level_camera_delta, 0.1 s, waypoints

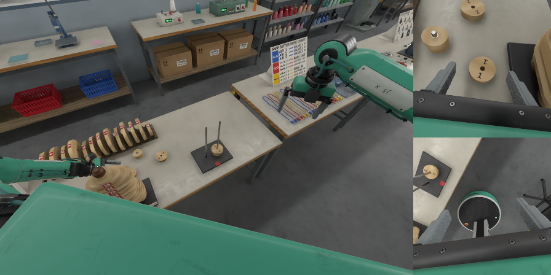R 327 403 422, 0 100 0, 95 0 -30, 110. L -483 814 389, 71 65 29, 38 0 -93, 85. Base. Camera 1637, 0 80 60, 100 0 0

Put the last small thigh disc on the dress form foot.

R500500500499499500500 L494506494500502501500 B500500500
